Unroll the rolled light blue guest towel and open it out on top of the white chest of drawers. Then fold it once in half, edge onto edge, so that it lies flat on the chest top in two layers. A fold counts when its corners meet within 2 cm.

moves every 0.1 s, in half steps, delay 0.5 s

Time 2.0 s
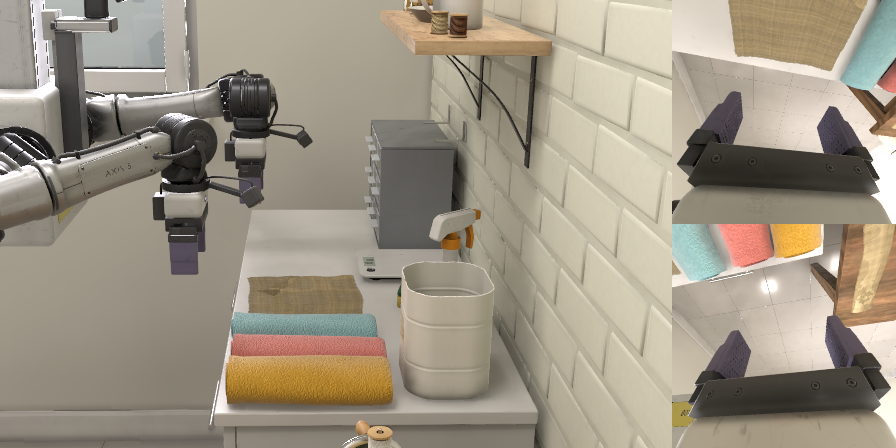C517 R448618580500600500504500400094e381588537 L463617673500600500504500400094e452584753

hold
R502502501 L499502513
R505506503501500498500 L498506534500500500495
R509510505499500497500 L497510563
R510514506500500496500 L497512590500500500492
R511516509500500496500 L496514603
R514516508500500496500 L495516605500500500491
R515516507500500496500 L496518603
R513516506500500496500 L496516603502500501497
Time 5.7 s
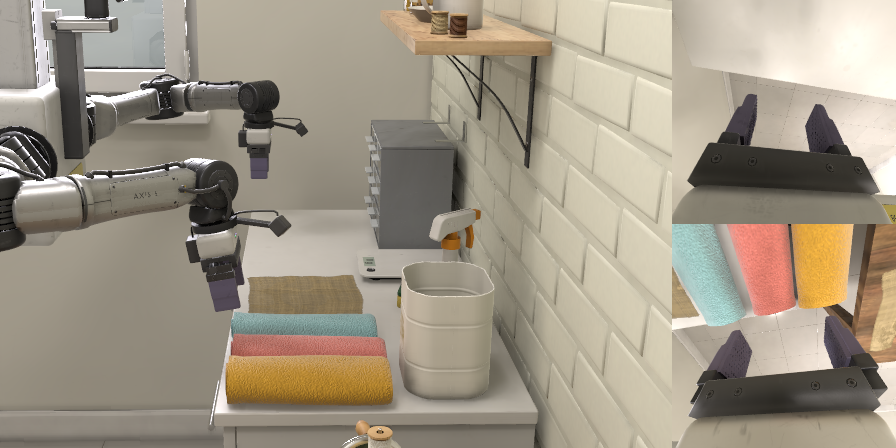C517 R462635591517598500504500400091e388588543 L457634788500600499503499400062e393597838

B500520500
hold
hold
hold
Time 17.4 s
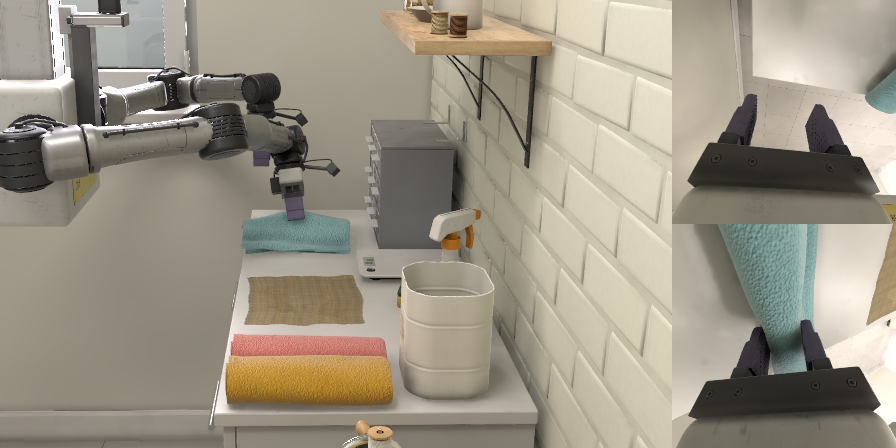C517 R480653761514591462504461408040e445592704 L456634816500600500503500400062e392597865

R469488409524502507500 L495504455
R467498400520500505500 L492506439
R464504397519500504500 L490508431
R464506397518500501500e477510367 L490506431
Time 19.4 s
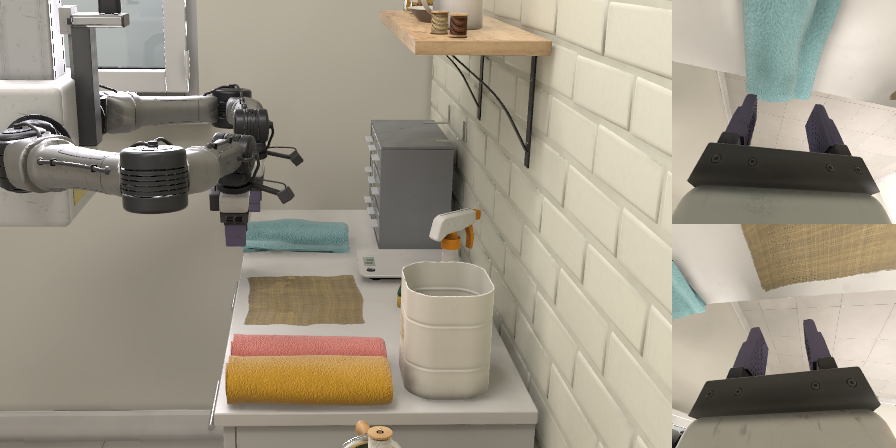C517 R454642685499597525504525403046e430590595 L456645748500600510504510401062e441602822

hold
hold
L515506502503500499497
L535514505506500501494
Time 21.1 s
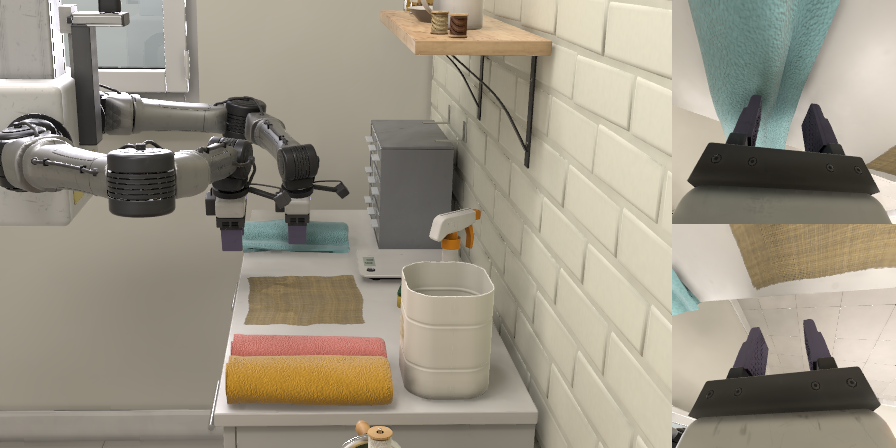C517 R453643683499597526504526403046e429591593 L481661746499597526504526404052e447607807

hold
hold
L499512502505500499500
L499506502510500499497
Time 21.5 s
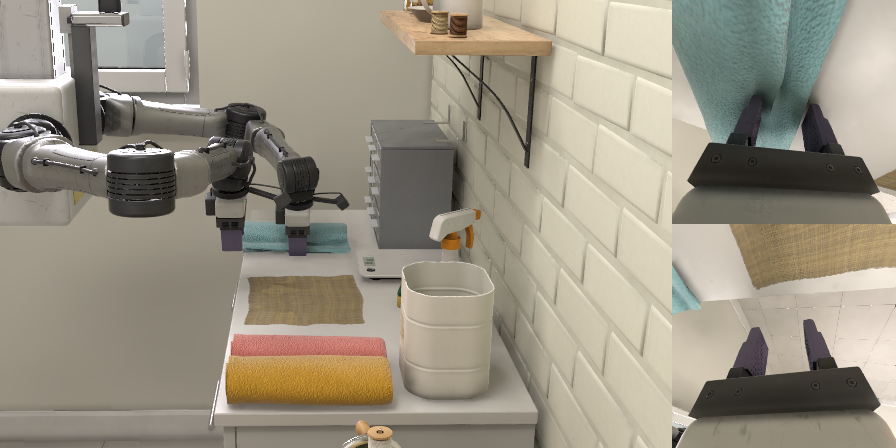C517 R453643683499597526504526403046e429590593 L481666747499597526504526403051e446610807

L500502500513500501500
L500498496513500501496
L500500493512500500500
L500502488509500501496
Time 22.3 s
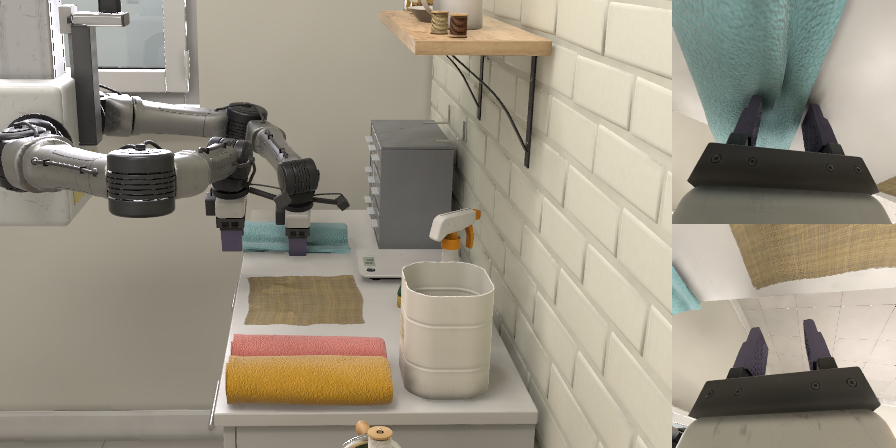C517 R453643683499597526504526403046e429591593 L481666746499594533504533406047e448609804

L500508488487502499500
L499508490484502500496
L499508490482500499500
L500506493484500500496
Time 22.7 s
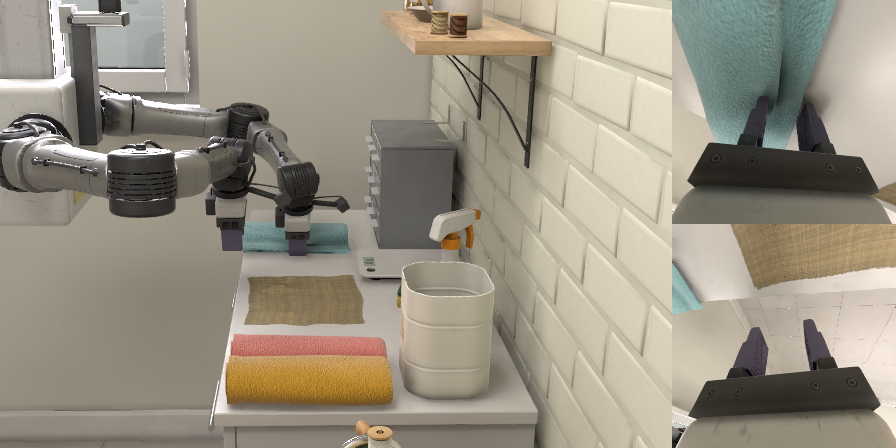C517 R453643683499597526504526403046e429590593 L482666744498592538504538408037e449609800

L498506496488500500500
L498504499493500500496
hold
L498506499497500501496
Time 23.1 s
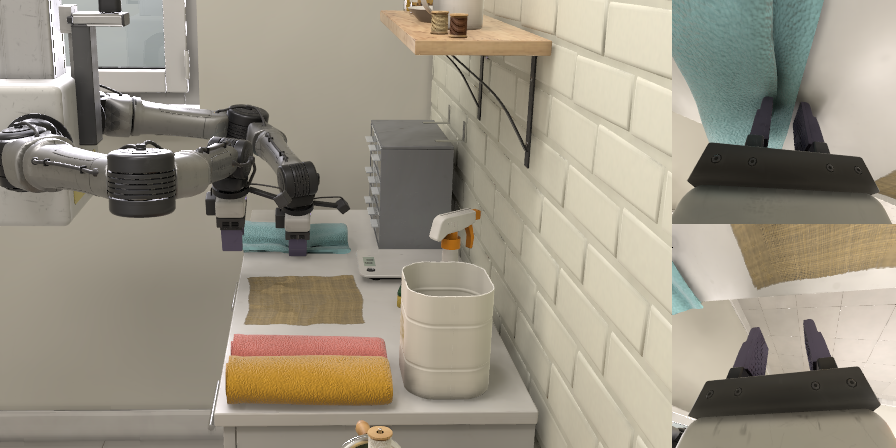C517 R453643683499597526504526403046e429591593 L482667743499596530503530405028e448610803

hold
L498506499497500501496
hold
L498506499500500500496
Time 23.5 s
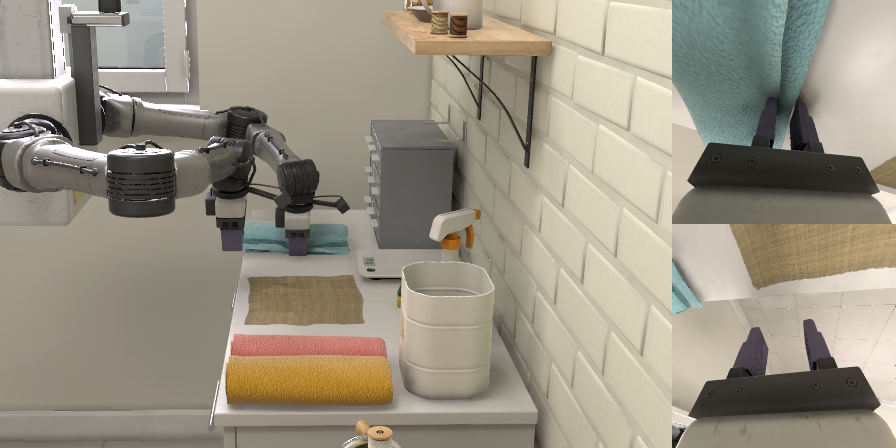C517 R453643683499597526504526403046e429590593 L482667742499597523503523403020e447611804

hold
L498506499500500500497
hold
hold
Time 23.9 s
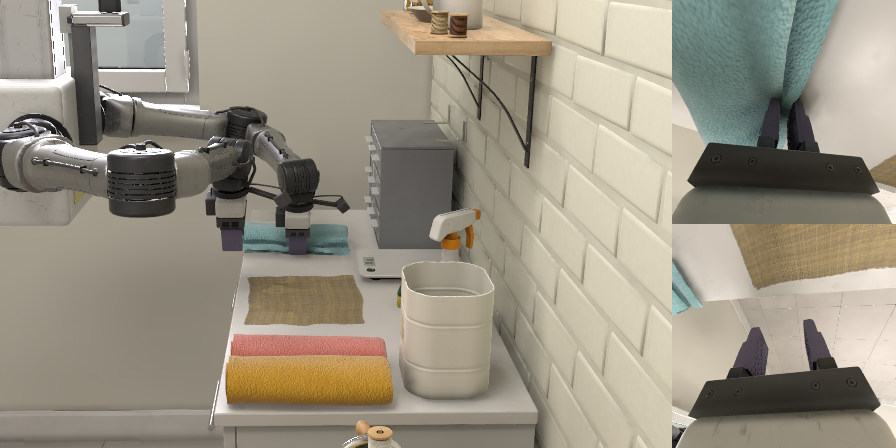C517 R453643683499597526504526403046e429590593 L482667742499597522504522403013e447611805

hold
hold
hold
hold
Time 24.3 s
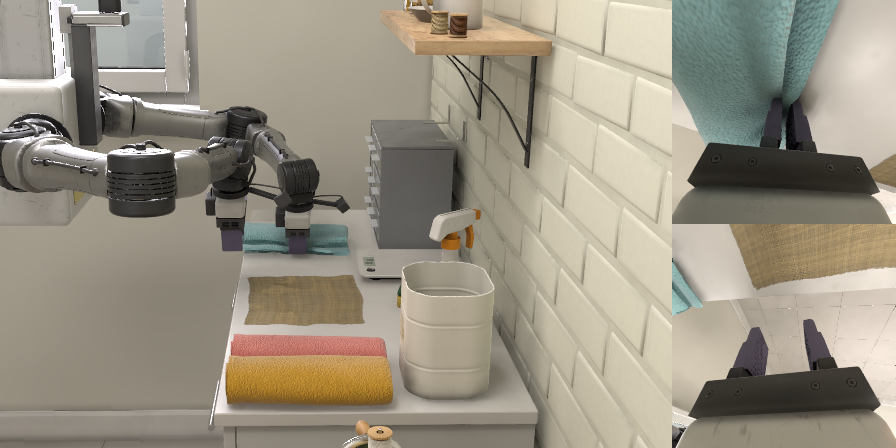C517 R453643683499597526504526403046e429591593 L482667742500597523504523403010e447611805

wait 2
L499496502
L498482503e499484509
L498464508497500501500e500476512
L500450512e499468518
L502444513e499470513
L500446512e498474511
L500454507e497474512
L499470506
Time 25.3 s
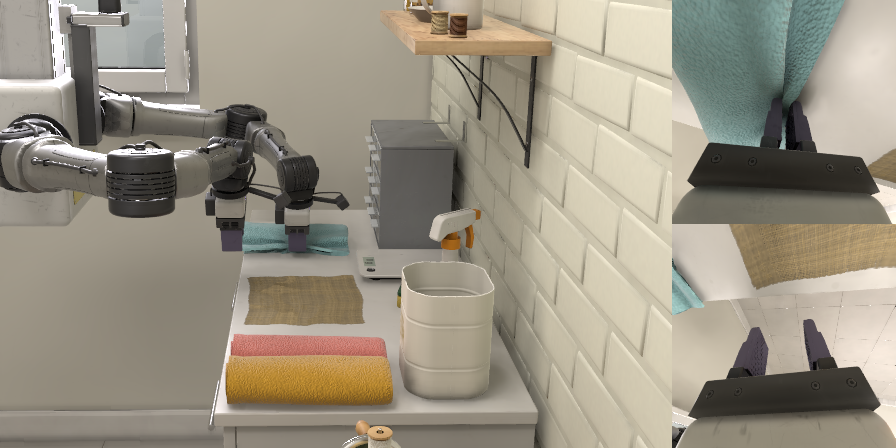C517 R453643682499597526504526403046e429591593 L481663742499598522503522402009e447609806

L500484504
hold
hold
L500500500
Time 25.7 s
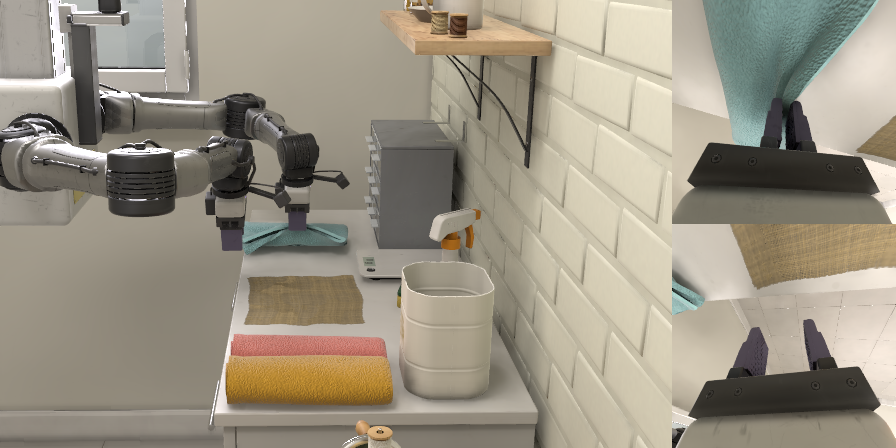C517 R453643683499597526504526403046e429590593 L481653745499598521503521402009e447604808

hold
hold
L502488508496500500500
L504476516493500500500
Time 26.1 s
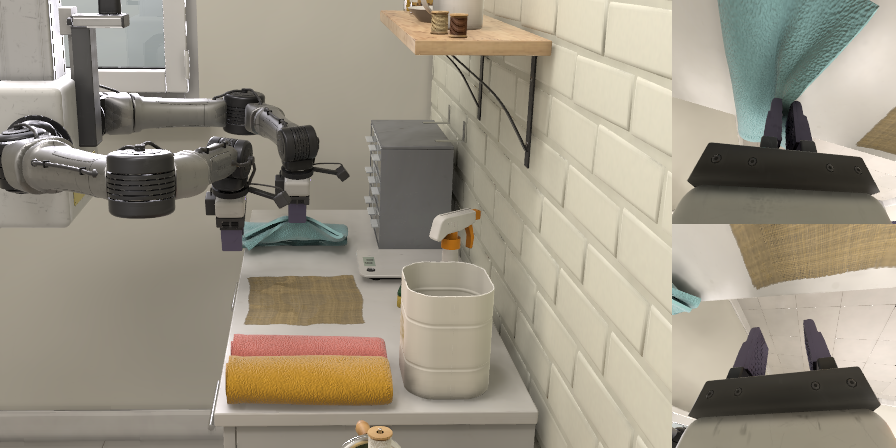C517 R453643683499597526504526403046e429591593 L481650745499598521503521402009e446601809

L505456531489500498500
L506442541487500499500
L506432548484500500500
L507430551483500501500
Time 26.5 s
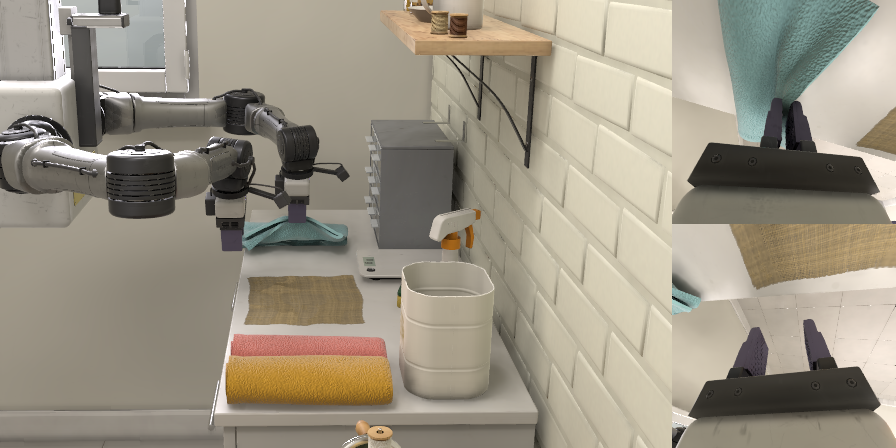C517 R453643682499597526504526403046e429591593 L481649746499598520503520402009e446601810

L506428552483500501500
L506428555484500500500
L505430557485500498500
L503436560487500499500e469476544
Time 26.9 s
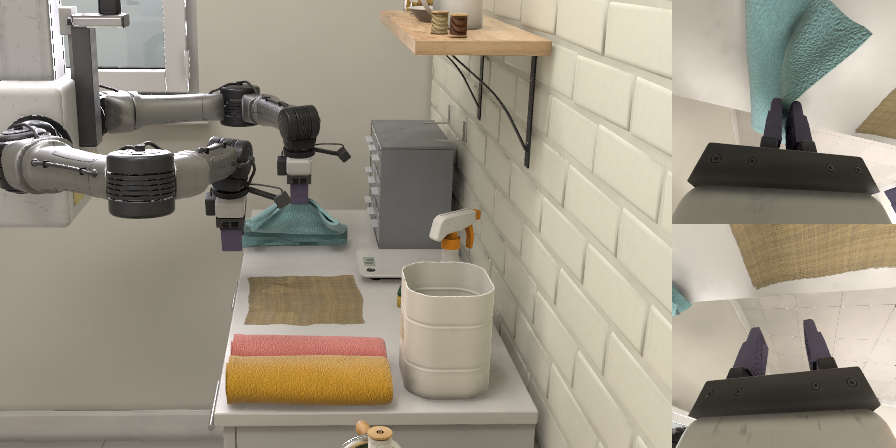C517 R453643683499597526504526403046e429591593 L483638754500599511504511401009e442597820

L501452564486500501500e466484545
L502472567484498500500e457496551
L501510573481498500500
L498538576478500501500
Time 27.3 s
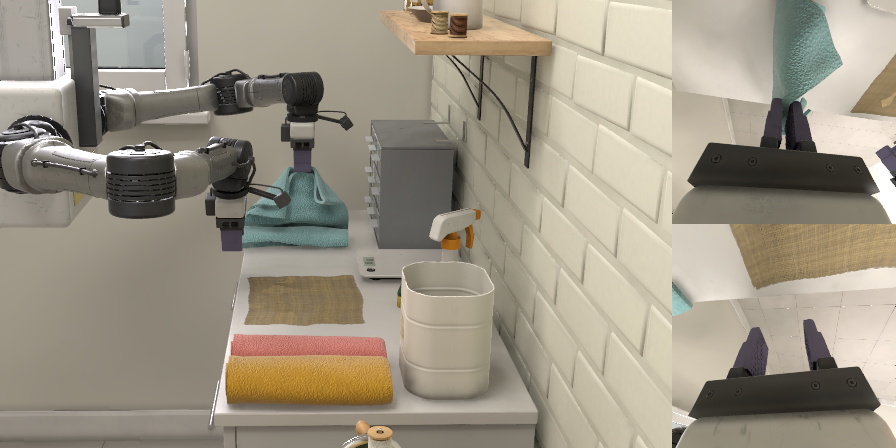C517 R453643683499597526504526403046e429591593 L484622766501600498503498400009e435592830

L497562578478500501500
L500574574480500498500
L498582569485500498500
L497588566489500498500
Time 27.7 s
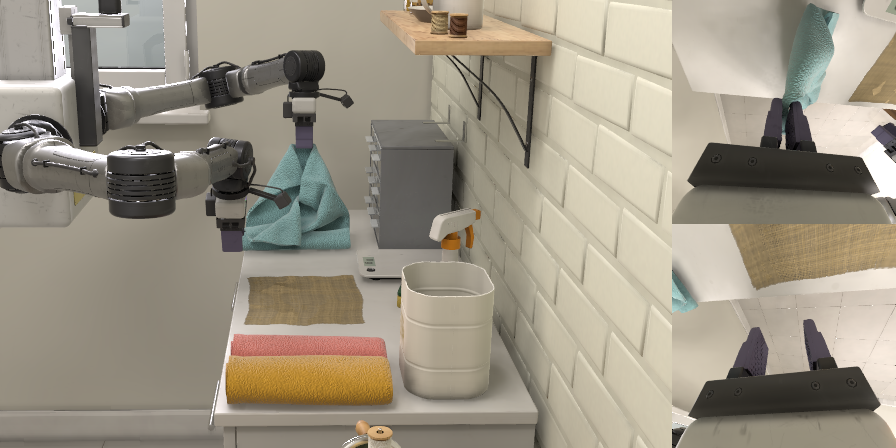C517 R453643683499597526504526403046e429591593 L484616778501599488504488401009e429591838

L497588563491500499500e461530526
L499586560493500500500e464526521
L500580551496500500500e473524514
L499578544497500501497e480522509
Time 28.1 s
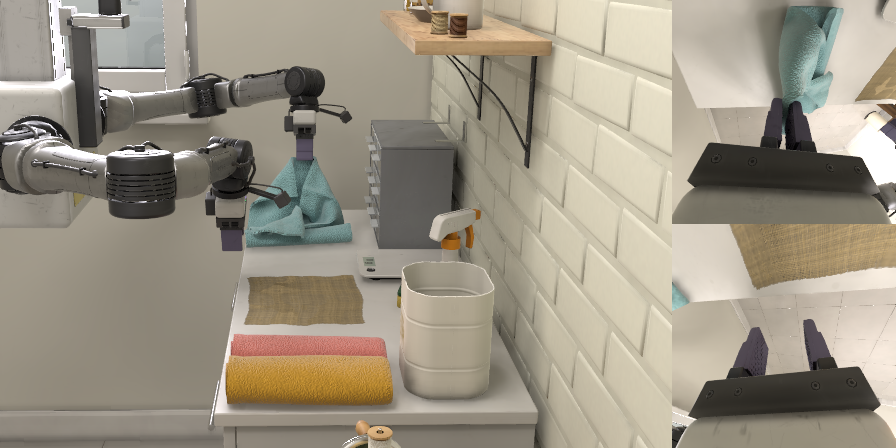C517 R453643683499597526504526403046e429591593 L484631796501596472504472404009e415602852

L498568534
L499558525
L500544516
L500528512
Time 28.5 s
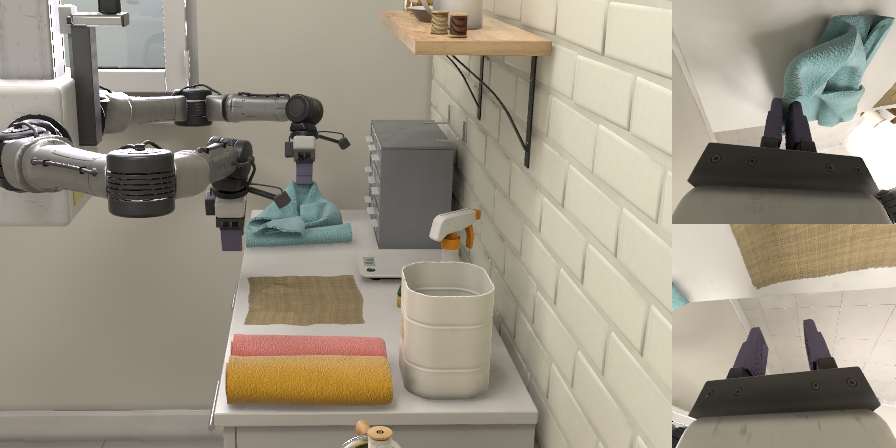C517 R453643683499597526504526403046e429591593 L483650808501594467503467406009e407608856

L500512507
hold
L500500500
hold
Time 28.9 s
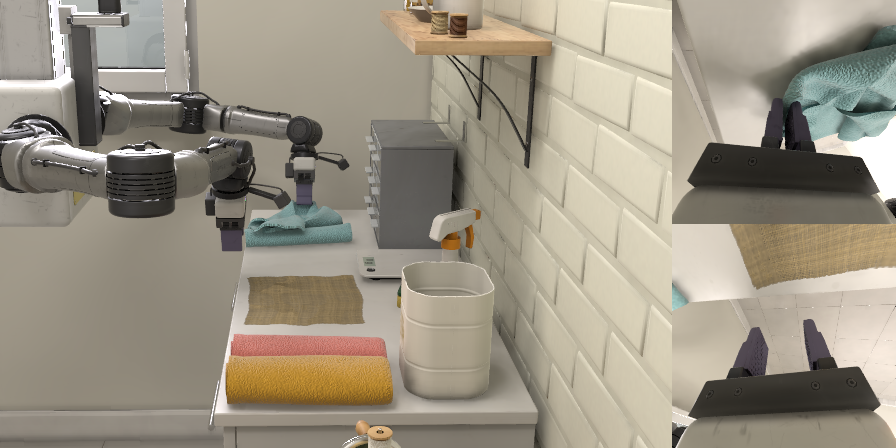C517 R453643683499597526504526403046e429591593 L483662814501594466504466406008e405612857

hold
hold
L500500500498500499522
hold
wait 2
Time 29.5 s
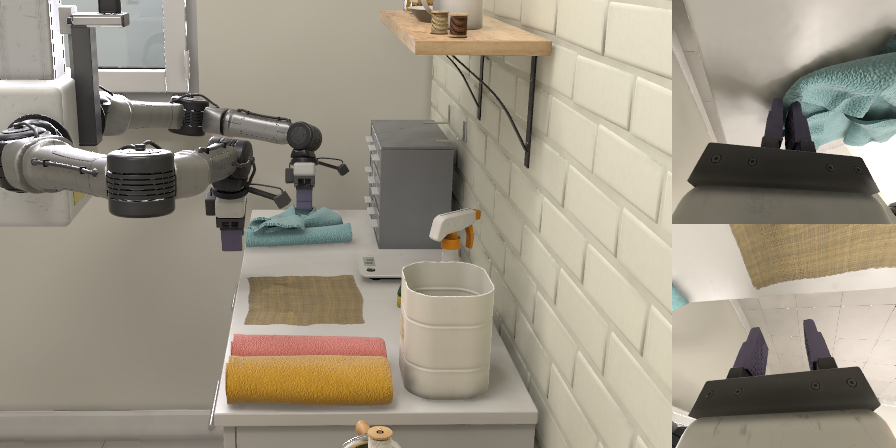C517 R453643683499597526504526403046e429591593 L483664815501594466503466406008e405612857

hold
hold
L501492503
L500480507
L497462510503500499507
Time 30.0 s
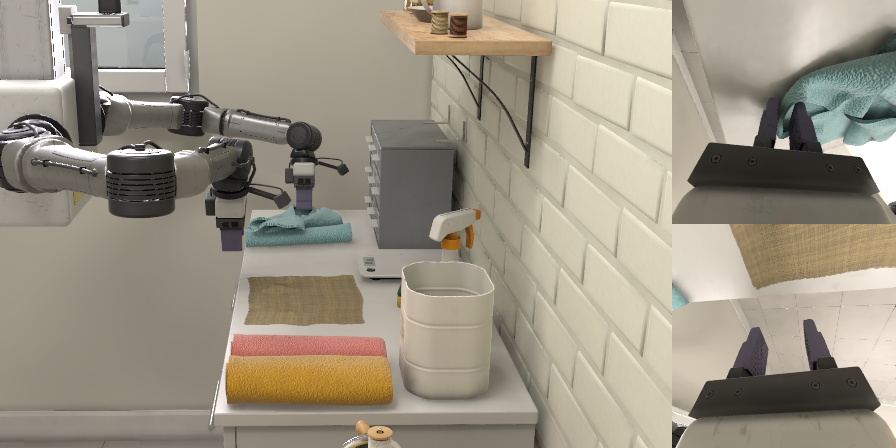C517 R453643683499597526504526403046e429591593 L483664815501594465503465406022e405613857

L492446509504500500500
L481444496509500501517
L468456471516500500500
L456470445522500502517
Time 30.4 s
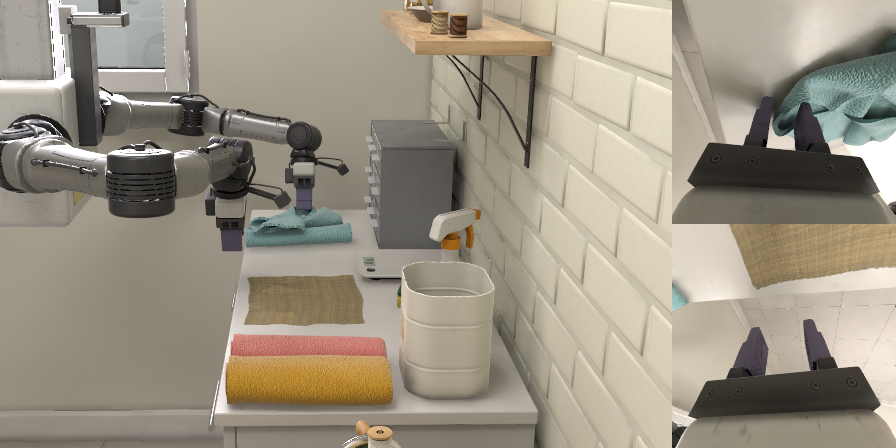C517 R453643683499597526504526403046e429591593 L483663815501594465503465406030e405612857

L448480431527500502500
L447486429528500500510
L449486430528500500500
L456488441522500502505e528488484
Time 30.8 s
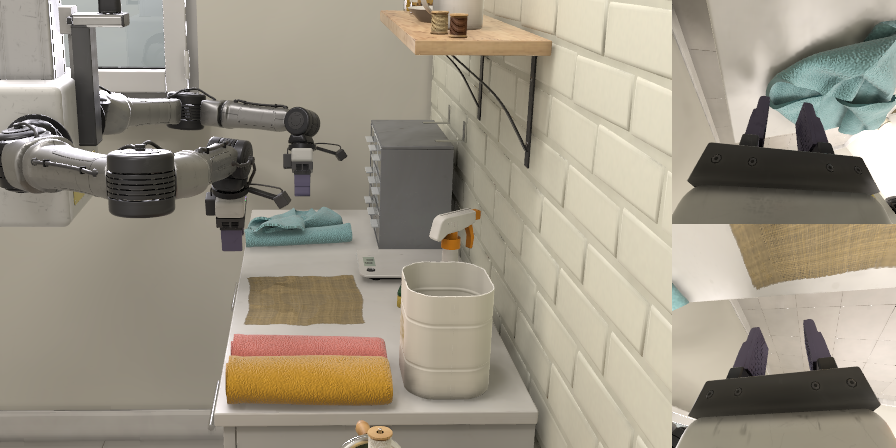C517 R453643683499597526504526403046e429591593 L481654816501595469504469405040e403609858

L468490460515500502500
L481494477508500502500
hold
hold
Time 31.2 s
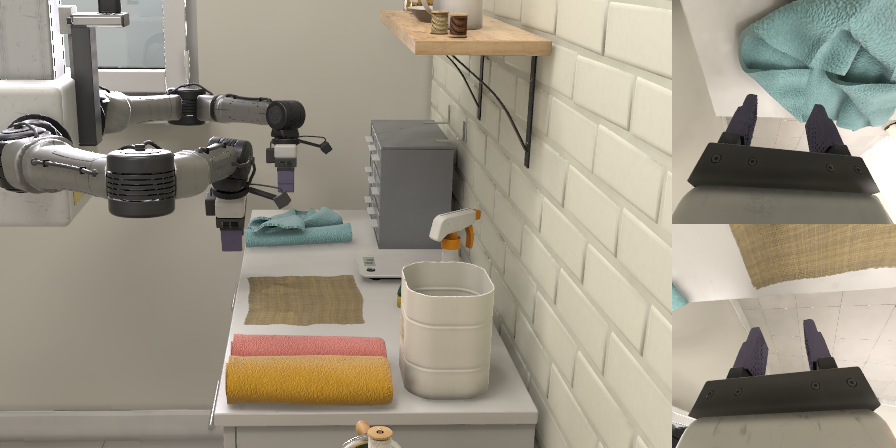C517 R453643683499597526504526403046e429591593 L469648801501599490504490401066e406606857

L500500500500500500500
hold
hold
R504498521499500502503 L508510502500498500496
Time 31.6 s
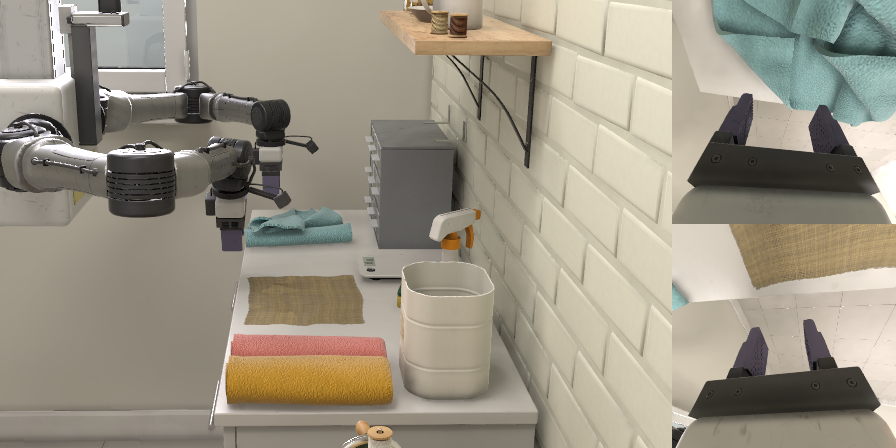C517 R453643683499597526504526403046e429591593 L463646793500600500504500400071e410604855

R507496546497500501507 L517522506500494500500
R510494576 L527532509502490501500
R513492594496502500510 L533540511502488501500
R512492603494500499500e567482601 L534546509501488498496
R514492602494500499503e559482603 L533544508501490498500
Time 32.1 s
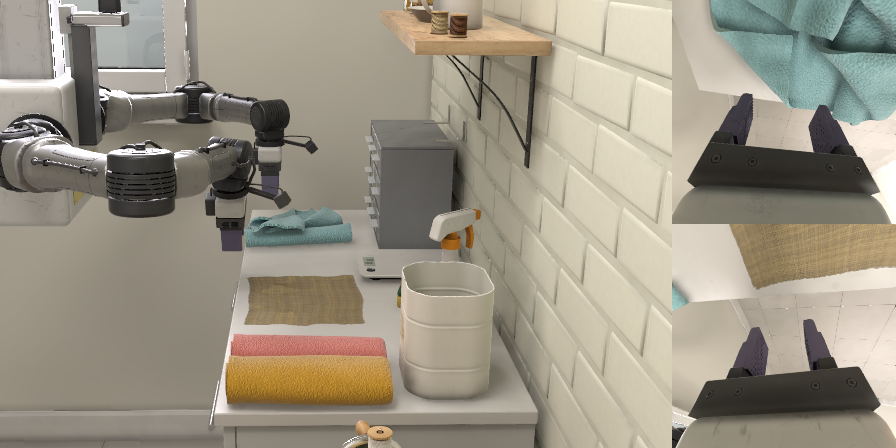C517 R453643684499597525504525403046e430590594 L464647793500600500505500400071e410605855

R514498597496500500500e549488597 L520540505500494500496
R516502594497500501500 L508538502500496500500
R517504592497500501500 L502536501501498498496
R516504589496500500504 L500532500
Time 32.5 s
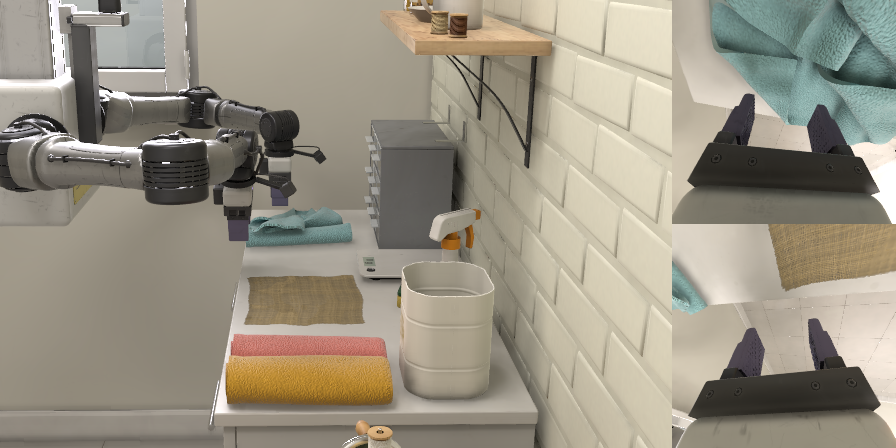C517 R455642700499597522503522403056e440589606 L469654795499600501512501401063e412607853

R515506584 L501520503500500500496
R514506578 L500512504
R509508573e509500573 L499506506500500500496
R506508567501500498503 L499502506
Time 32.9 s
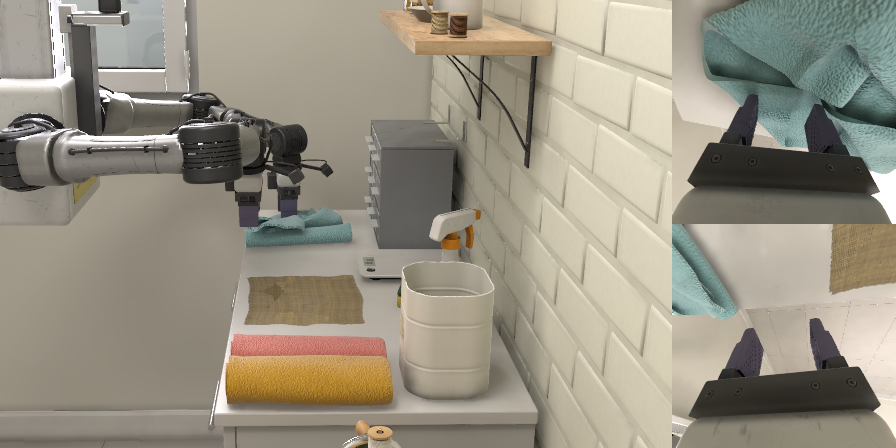C517 R459641723499598519504519402059e452587633 L473664796500600501516501401055e414611851

R506506548 L498500503500500500496
R504502528 L499500502498500499500
R502502513 L500500500489500498496
L499500502480500498500
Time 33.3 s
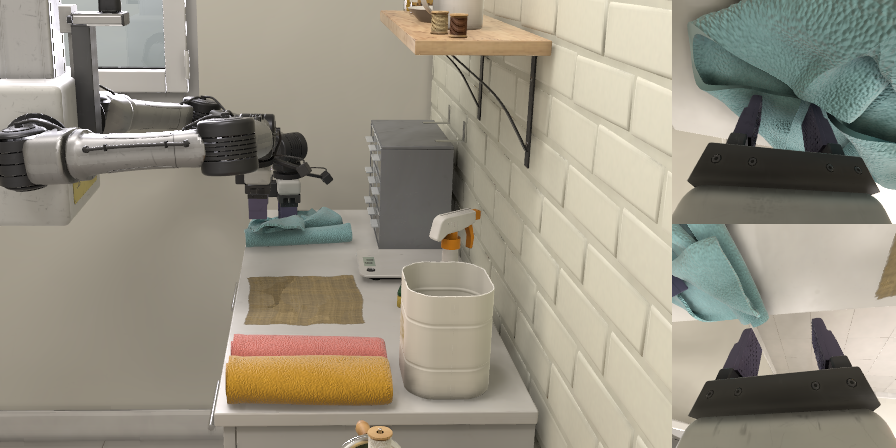C517 R461643740499599517504517402063e456588651 L473667797500600501516501401047e413613851

L498500503472500497496
L499498506465500495500
L499498506464500494496e458496526
L499500506466500494500
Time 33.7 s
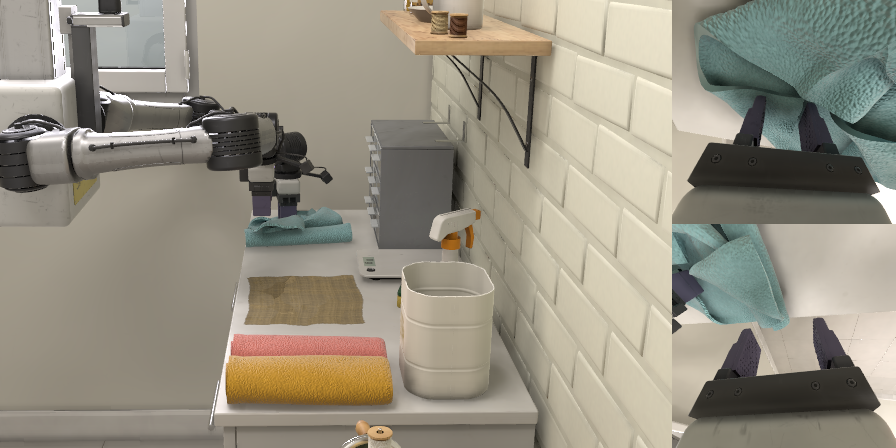C517 R462644747499599517504517402066e456588658 L473667797500600500516500401039e413613852

L497502505473500495496
L499504506480500498500
L498504503487500499496
L497504505491500499500
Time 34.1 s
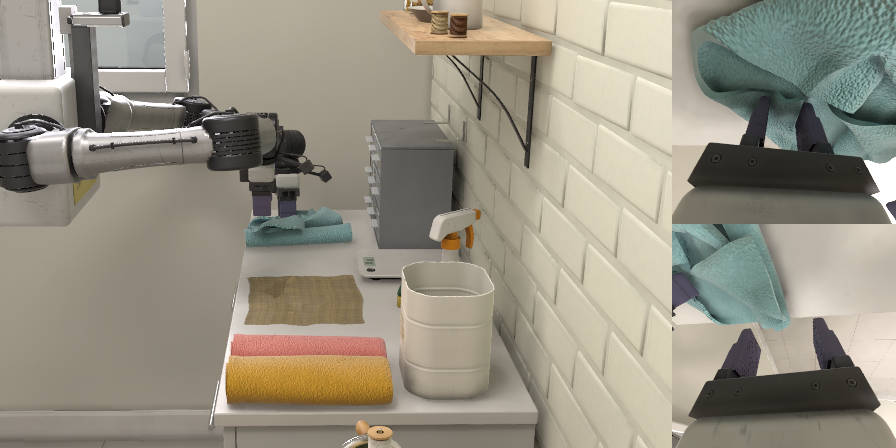C517 R462644748500598517504517402066e456588659 L473666799504597476516476404031e405613857

L498504503494500499496
hold
L497504501500500500496
hold
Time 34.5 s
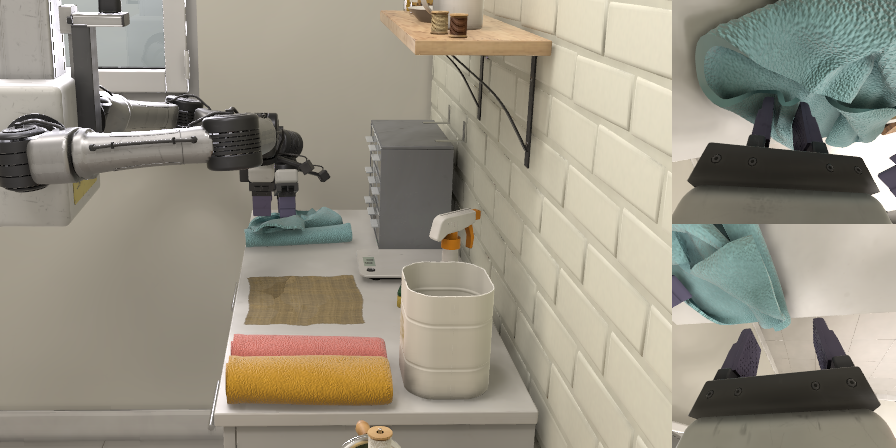C517 R462644748500598517504517402066e456588659 L473665800506592462515461409022e400613859

L498504499499500502496
hold
L499502497500502500497
hold
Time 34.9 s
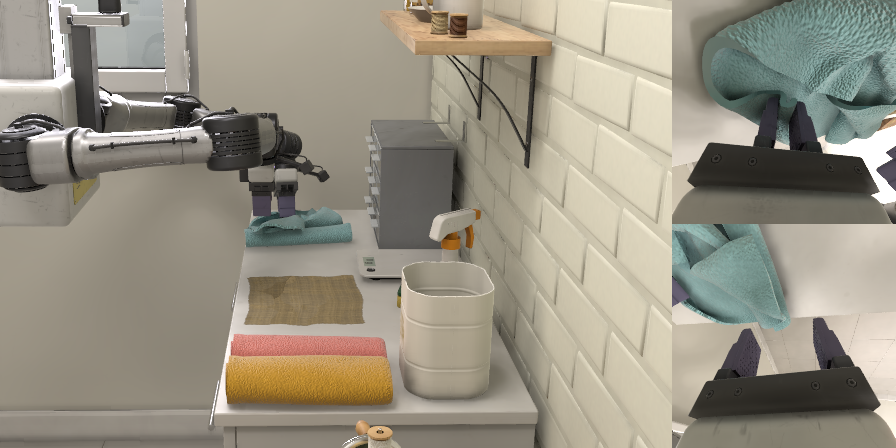C517 R462644748499598517504517402066e456588659 L473665800507591459515459410014e399613860

L499502497500500500500
L498502499
hold
hold
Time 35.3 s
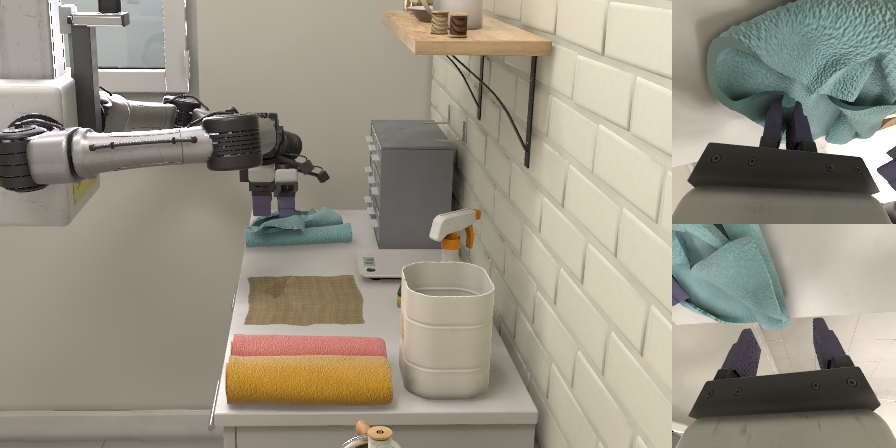C517 R462644748500598517504517402066e456588659 L473665801507591459515458410008e399613860

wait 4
R507502500506498501496 L498498499
R517506499513496501500 L497494501502502501500
R532510498524492503500 L496488502504504500500
R542510497530490504496 L495482504507504500500
R546510497535490505500 L494480506507504500500
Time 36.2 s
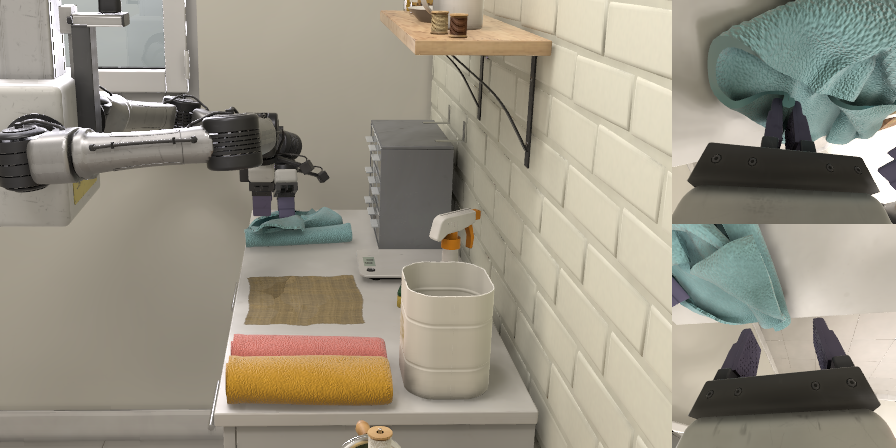C517 R462644748500598517504517402066e456588659 L472665800507591459515458410008e399613860

R545512499536490503496 L494480506506504501500
R542514500536490503500 L494480506506504501500
R536516503536492503496 L493478508504506500500
R521522508536494506500 L492478509502506501500
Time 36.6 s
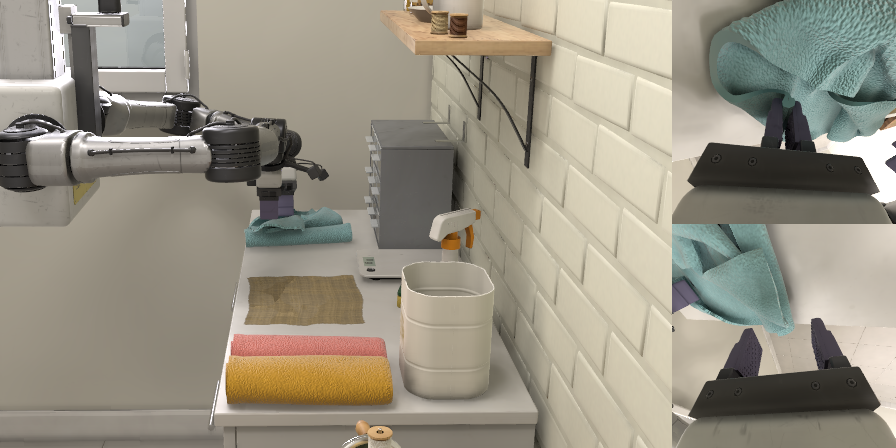C517 R468645747496595532508533406058e456595652 L471663801506592462513461409008e399612860

R509528512536498506496 L491480511502506501500
R501530514536500506500e482568480 L491480511502508501500
R499528513536500506496e480566483 L492482509500508500500
R498522511527500505500 L493486508
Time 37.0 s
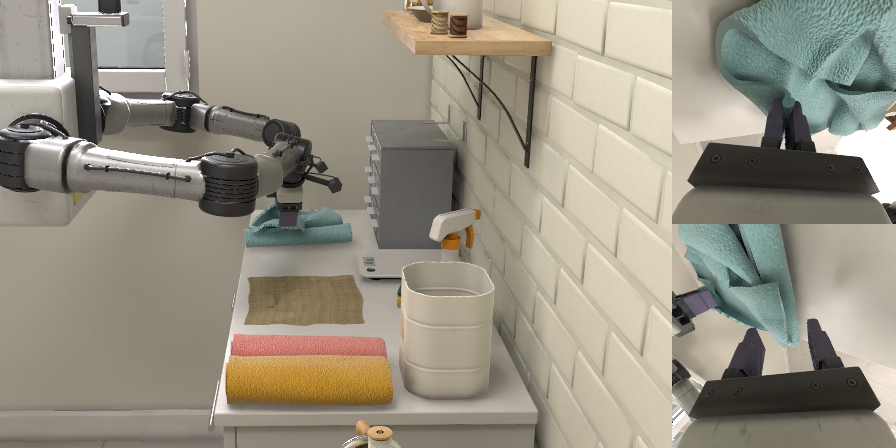C517 R477648748490583555513556418050e455608645 L470659802504594465510465407008e399610861

R498516508520500502496 L494490506500504500500
R500508504511500502500 L498494503
R502504501504502500496
hold
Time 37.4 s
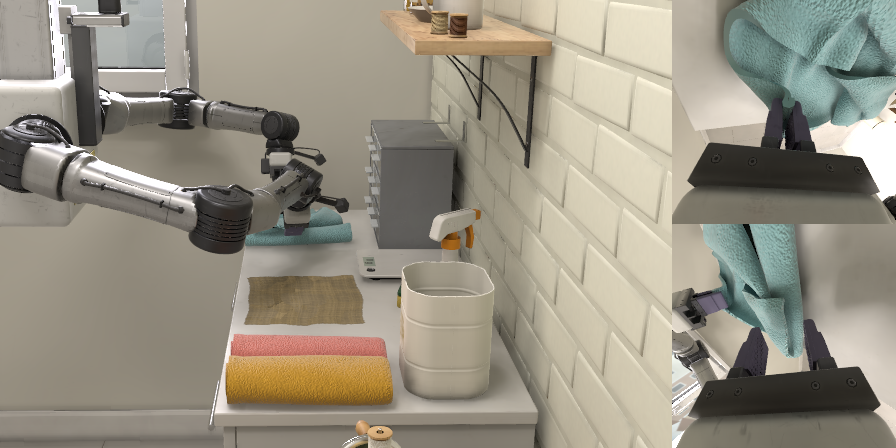C517 R478654750486565575511576436042e451623641 L468654804502594466505466406008e397609862

R500500500500500500496
hold
R499500502
R499500506
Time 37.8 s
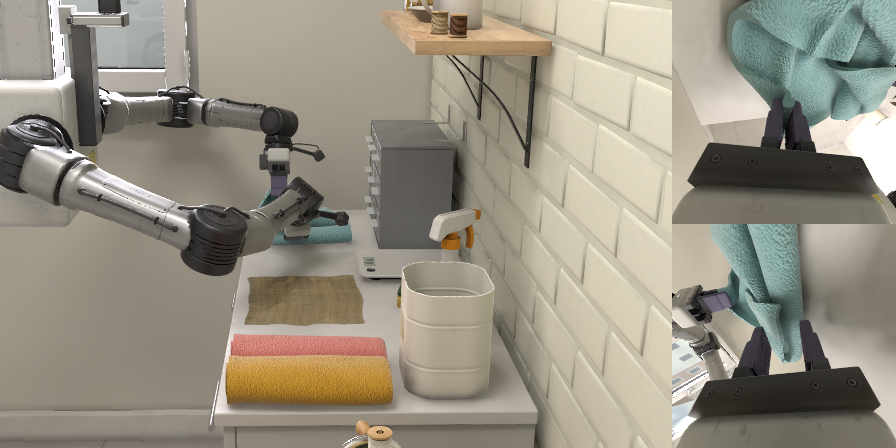C517 R478656751486557581510582444034e449628640 L468653805501594466503466406008e396608862

R496498511
R494496522
R492496528500500500497
R494496529
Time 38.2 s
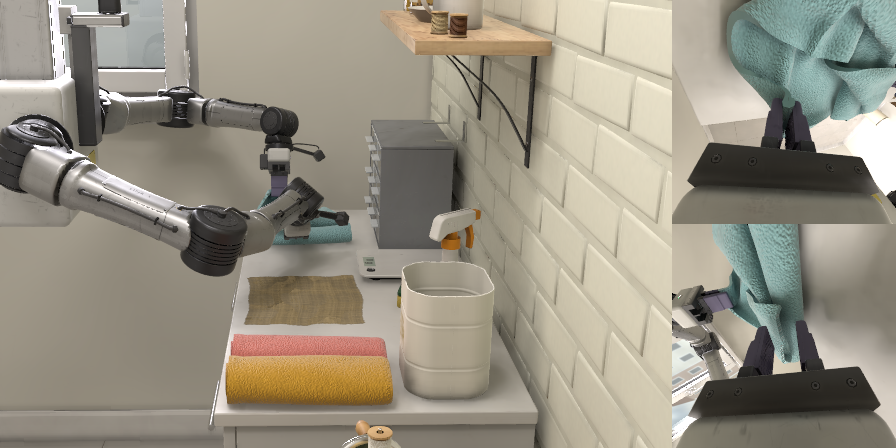C517 R478656751486557581510582444030e449628640 L468653805501594466503466406008e396608862

R495496527
R496498519
R498502508
R500504500500500500496
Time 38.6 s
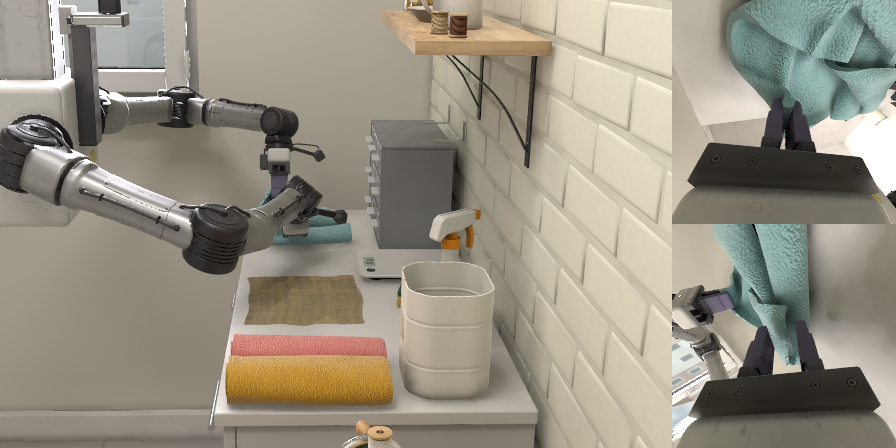C517 R476656756485557581510582444030e450628643 L468653805501594466503466406008e396608862

R499506497
R501504498500500500496
hold
R500500500500500500496
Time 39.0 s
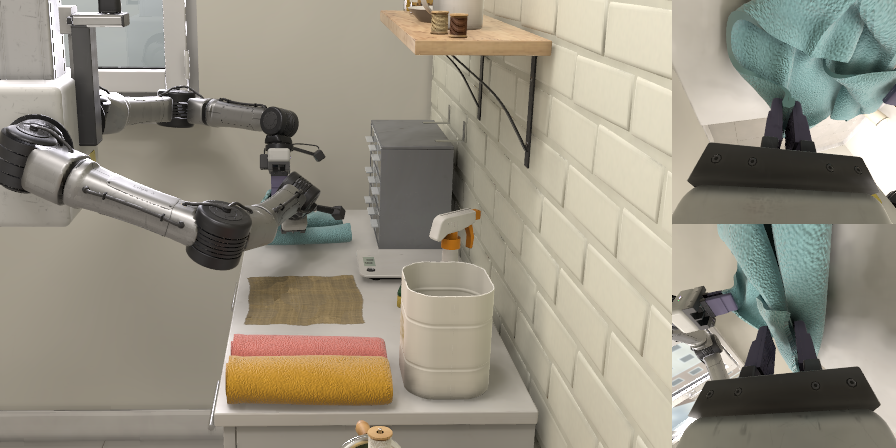C517 R476655760486557581510582444027e450628647 L468653805501594466503466406008e396608862

hold
R500500500500500500496
hold
R500500500500500500497
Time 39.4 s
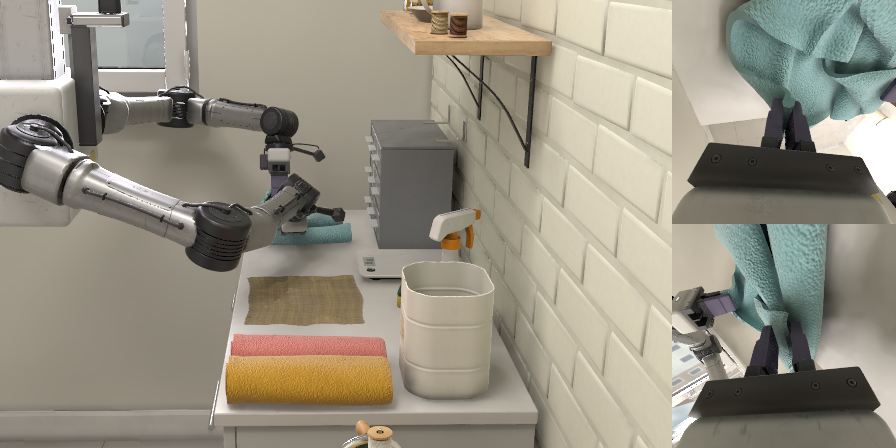C517 R476656759486557581510582444019e450629647 L468653805501594466503466406008e396608862

hold
R500500500500500500497
hold
R500500500500500500503
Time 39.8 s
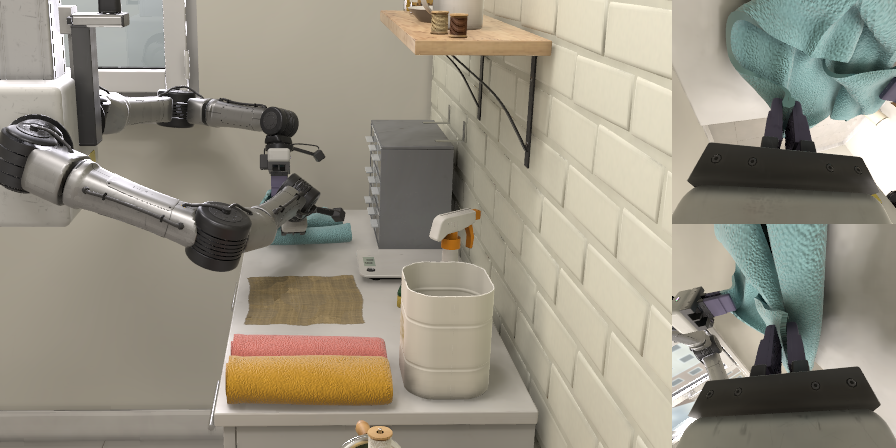C517 R476656759486557581510582444011e450629647 L468653805501594466503466406008e396608862

R500500500500500500497
hold
R500500500500500500497
hold
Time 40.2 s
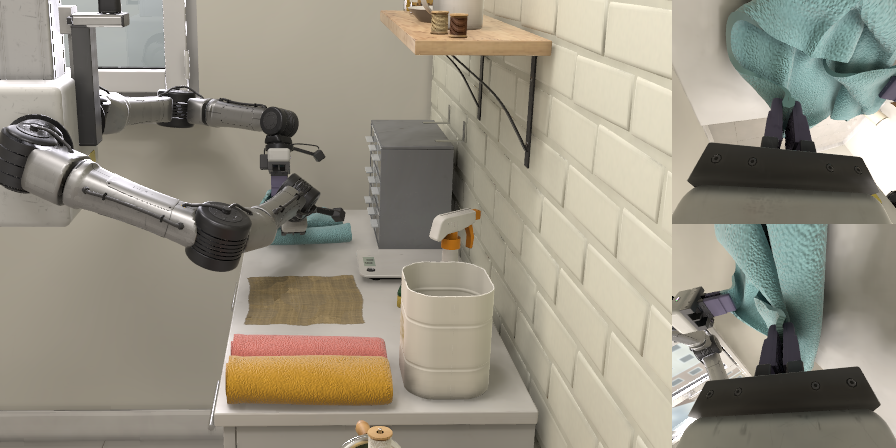C517 R476656759486557581510582444004e450629647 L468653805501594466503466406008e396608862

hold
hold
hold
R500500500500500500506
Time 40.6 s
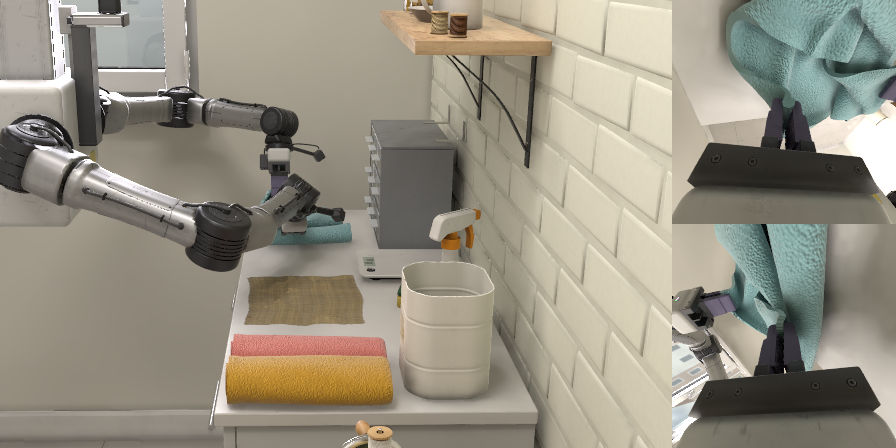C517 R476656759486557581510582444004e450629647 L468653805501594466503466406008e396608862

hold
hold
R499490495498502499500 L501490503499500497500
R496476488496504495500 L502480508499500495500
R492458479493508491500 L504464512498500492500
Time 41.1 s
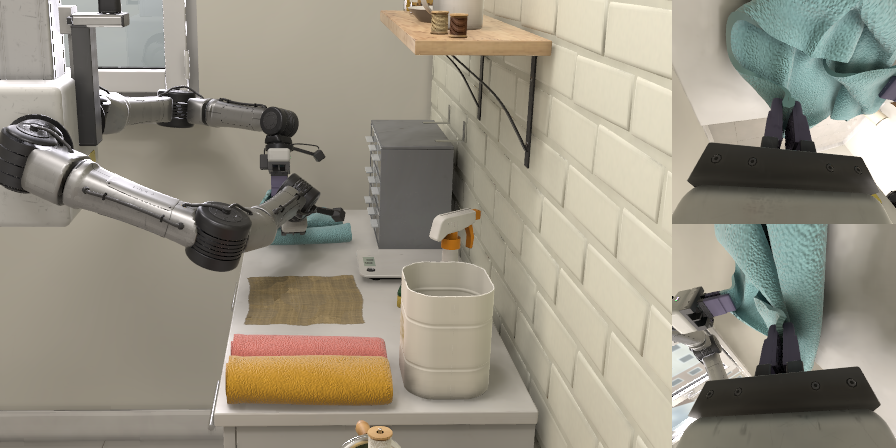C517 R476656759486557581510582444004e450629647 L468653805501594466503466406008e396608862

R490446473493512489500e511434462 L505452515499500490500
R489434468491512488500e509426459 L506444518497500489500
R488430465489512487500e505428461 L506440520497500486500
R487430460489512484500e500430461 L504438521497500486500
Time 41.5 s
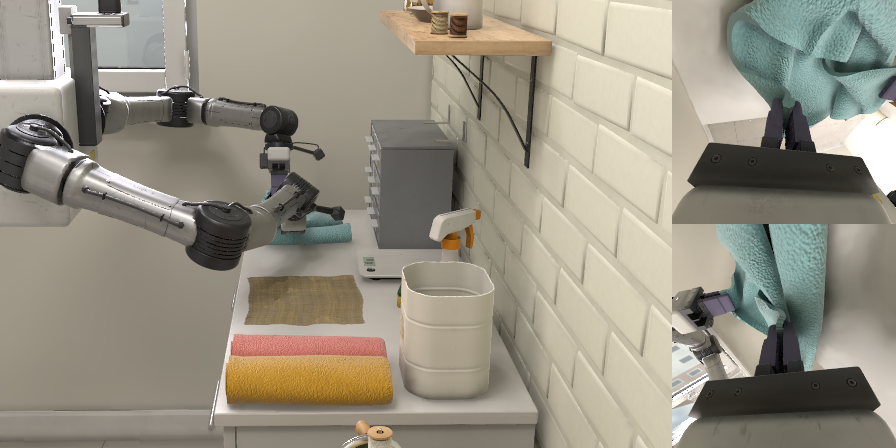C517 R476655758487558580510581443005e450628646 L468652806502594466503466406008e396608862

R488434453489510484500e496432460 L500438519498502485500
R493434446489506484500e490440454 L496438519497502482500
R495434443490504482500e487442452 L493436519497500482500
R494434440491502480500e482446449 L492434521497500482500
